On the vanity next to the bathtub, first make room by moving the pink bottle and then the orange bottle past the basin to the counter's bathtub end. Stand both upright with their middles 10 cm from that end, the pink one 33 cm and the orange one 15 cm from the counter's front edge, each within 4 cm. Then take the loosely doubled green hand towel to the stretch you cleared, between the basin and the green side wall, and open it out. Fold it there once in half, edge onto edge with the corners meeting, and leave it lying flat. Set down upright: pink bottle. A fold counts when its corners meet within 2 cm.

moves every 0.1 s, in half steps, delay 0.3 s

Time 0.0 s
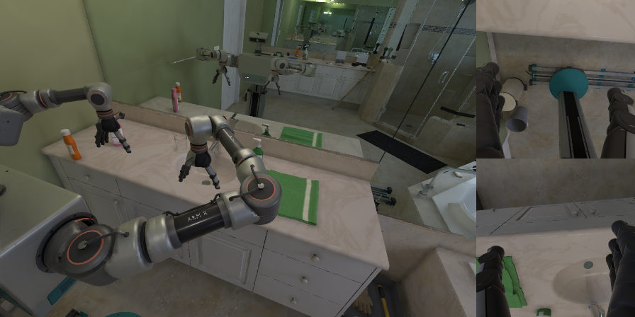C535 R473642412500600500405500532126t500425645i523574647m500574647r477574647e523597346 L368639459500600500595500467126t500576645i523426647m500426647r477426647e287594444

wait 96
R500500506503494499500
R501502513503488497500
R504504523506480496500
R505504532509472495500
R505504541509464493500e492490514
R507506548511458489500e491490518
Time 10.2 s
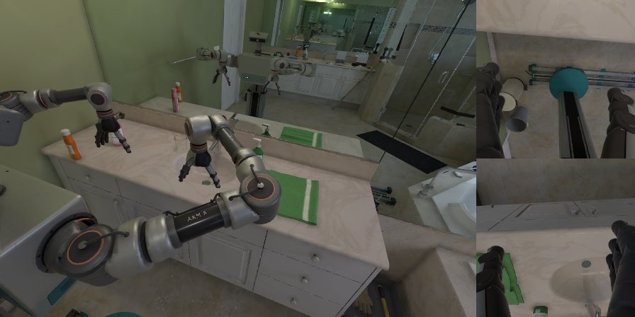C535 R473642413501600501404501528126t500425645i523574647m500574647r477574647e522596347 L368639458500600500595500467126t500576645i523426647m500426647r477426647e287594444

R508504557514450486500e490492520
R509504564516444482500e487490523
R510502566515440478500e486492525
R511500571513434473500e485492526
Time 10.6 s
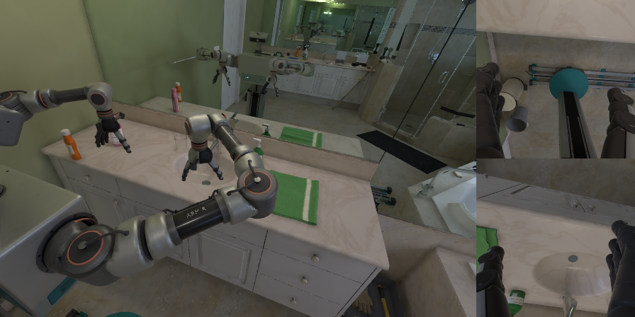C535 R475643424506599511400506496126t500425645i523574647m500574647r477574647e520595352 L368639459500600500595500467126t500576645i523426647m500426647r477426647e287594444

R511498575512430468500e483490528
R512496578512428464500e480488529
R513492581510426459500
R513488581507424455500
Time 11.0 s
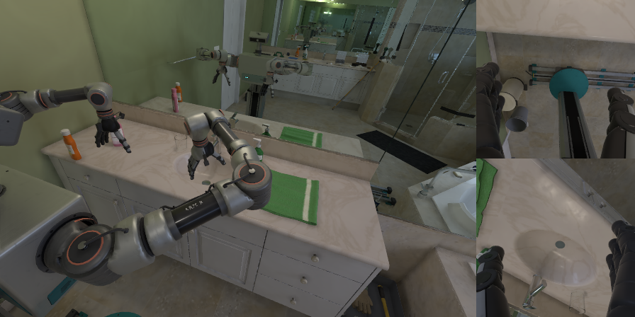C535 R477644438513596523412522457126t500425645i523574647m500574647r477574647e517593357 L368639459500600500595500467126t500576645i523426647m500426647r477426647e287594444

R512486578505426450500
R511484575503428448500
R508480572502430445500
R507478569500434444500
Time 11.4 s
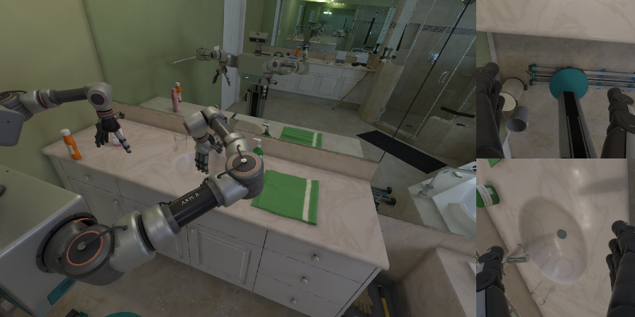C535 R480642456523589540460546421126t500425645i523574647m500574647r477574647e513591364 L368639459500600500595500467126t500576645i523426647m500426647r477426647e287594444

R507476565499440444500
R504476560499444444500
R503478553497450447500
R501478546496458451500e483494517
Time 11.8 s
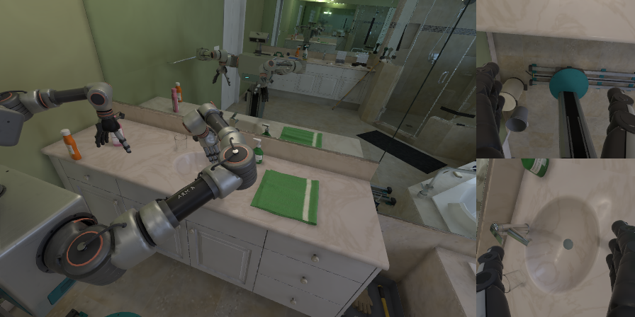C535 R483637475533576557533547418126t500425645i523574647m500574647r477574647e506588371 L368639459500600500595500467126t500576645i523426647m500426647r477426647e287594444

R500478539496464455500e485498516
R498482533496468462500e489500513
R500486528497476469500
R499488519499482476500
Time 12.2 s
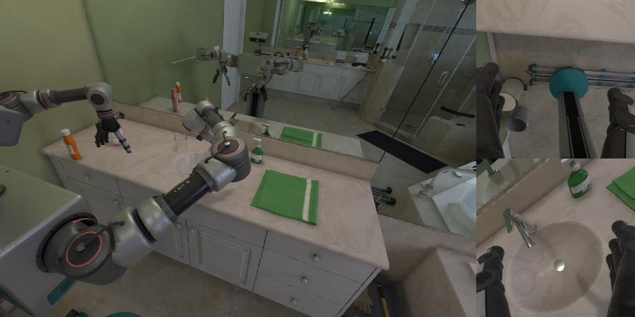C535 R483632486538564567575522437126t500425645i523574647m500574647r477574647e502587375 L368639459500600500595500467126t500576645i523426647m500426647r477426647e287594444

R499492513498488482500
R500496506499494491500
hold
hold
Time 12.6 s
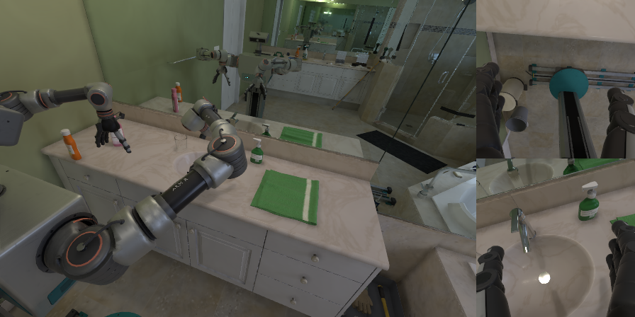C535 R483629492539557572587504450126t500425645i523574647m500574647r477574647e500586377 L368639459500600500595500467126t500576645i523426647m500426647r477426647e287594444

hold
hold
hold
hold
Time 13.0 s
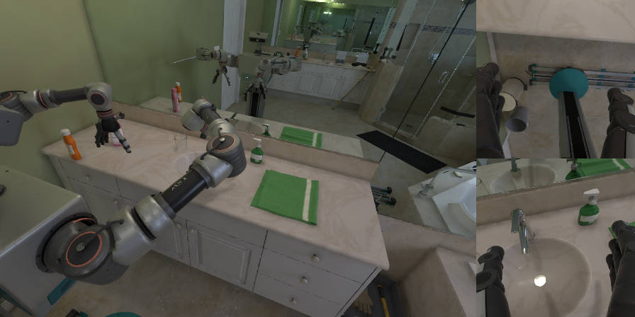C535 R483628492539556573588500453126t500425645i523574647m500574647r477574647e500586377 L368639459500600500595500467126t500576645i523426647m500426647r477426647e287594444

L510498508506504496500t500499500i500501500m500501500r500501500
L525494518513508490500t500493500i500507500m500507500r500507500
L542488530523514485500t500488500i500512500m500512500r500512500
L557486542531518480500t500489500i500511500m500511500r500511500
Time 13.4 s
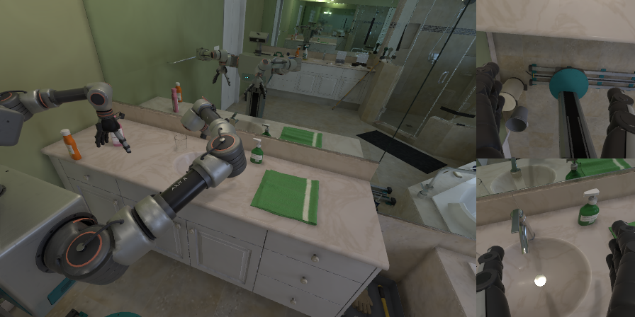C535 R483628492539556573588500453126t500425645i523574647m500574647r477574647e500586377 L368639459500600500595500467126t500576645i523426647m500426647r477426647e287594444

L564484549536520475500i500499500m500499500r500499500
L566484552539522472500t500494502i500502501m500502501r500502501
L567482552539524472500t500504500i500502500m500502500r500502500
L569482553539524472500t500500499i500503499m500503499r500503499
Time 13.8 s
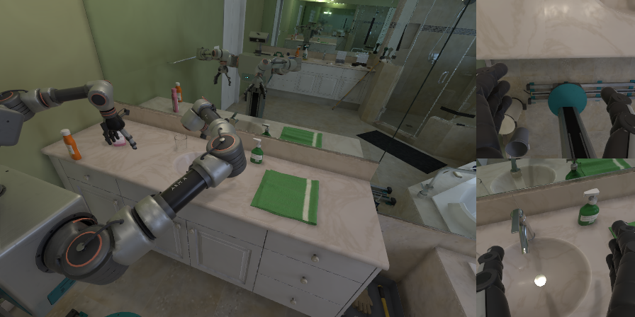C535 R483628492539556573588500453126t500425645i523574647m500574647r477574647e500586377 L377637466511598516591496458110t500565645i523437647m500437647r477437647e289593445

L569484555540522470500t500498498i500503499m500503499r500503499
L569484555540522470500t500496499
L566486552539522472500t500493501i500504501m500504501r500504501e507520505
L558486549536520475500t500481502i500510501m500510501r500510501
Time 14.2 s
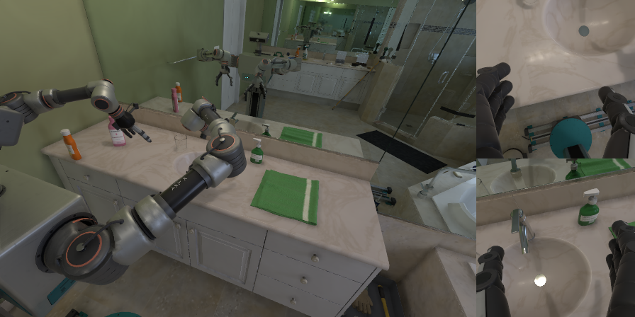C535 R483628492539556573588500453126t500425645i523574647m500574647r477574647e500586377 L395633479538583540579494439107t500564646i523439647m500439647r477439647e291597446

L544490537527516481500t500499500i500501500m500501500r500501500
L530494523519510486500t500494500i500504500m500504500r500504500
L515498512510504491500t500509498i500495499m500495499r500495499
hold
